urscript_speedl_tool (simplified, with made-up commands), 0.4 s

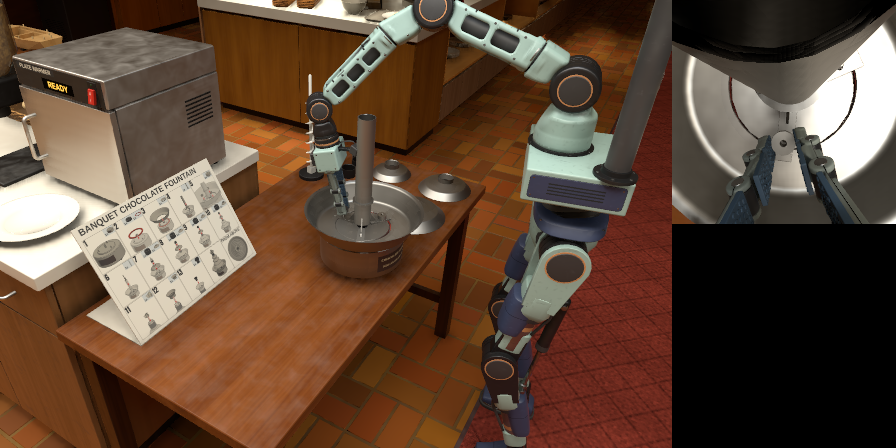R 27 772 1288, 22 97 -6, -24 0 -97, 24. Base. Camera 923, 1 54 84, 100 -1 0

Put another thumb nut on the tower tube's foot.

speedl(in_tool([0.002, 0.001, 0.006, 0.00, 0.00, 0.00]), a=5)
rq_move(230)
set_base([0.000, 0.000, 0.000])
